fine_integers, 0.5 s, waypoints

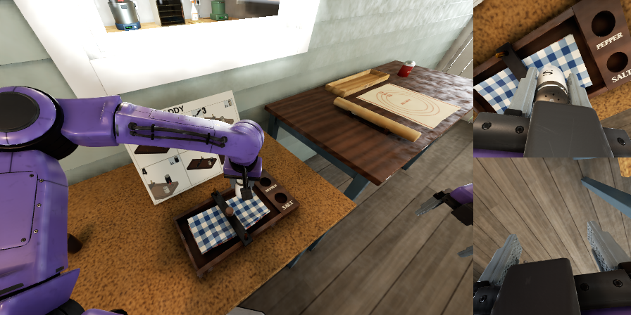R 401 -450 141, 0 0 -100, 91 41 1, 94. L 467 53 128, 20 2 -98, 5 -100 -1, 41. Base. Camera 131 13 574, 70 12 -70, 17 -99 0
40068,-45025,14073,16993,26414,91,9354,46676,5341,12786,-31047,-817,-3182,4121,0,0,0

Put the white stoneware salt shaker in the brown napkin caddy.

40087,-44946,14056,17001,26425,109,9355,50778,-8114,11034,-31176,-769,-3248,3147,-10,-2,-6
